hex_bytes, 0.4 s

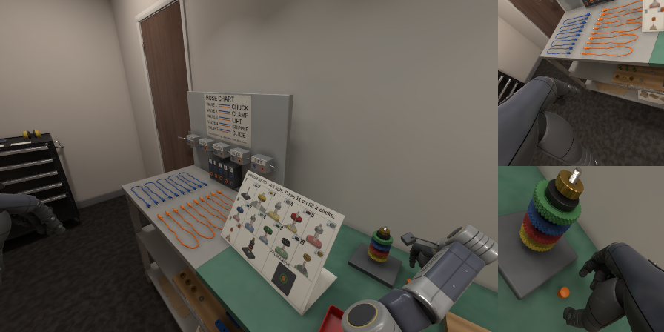R 516 532 461, -1 100 0, 36 0 93, 32, tips 15 14 124, 15 80 126, 6 44 74, -10 40 66, -21 39 60. L -376 263 269, 0 100 0, 9 0 -100, 96, tips 15 12 123, 21 -106 124, 4 -106 125, -13 -107 122, -28 -104 102. Base. Camera 594, 0 37 93, 100 0 0

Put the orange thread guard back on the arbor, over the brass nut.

80484598C800800800C2F7FC83F7FA80979D7FA800800800800800800800800800800800800800800800000800800800800800800800800800800800800800800800800800800
